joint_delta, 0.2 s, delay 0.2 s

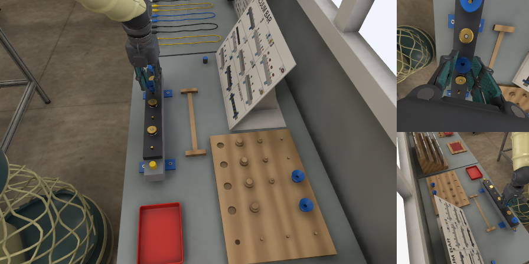R joints 143 17 32 111 -43 -50 -4, 678 -86 126, 0 0 -100, 79 -61 0, 30. Torso joints 530. Camera 485 -692 668, 31 52 -80, 84 -54 -3

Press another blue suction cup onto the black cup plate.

R495498496502496509501470
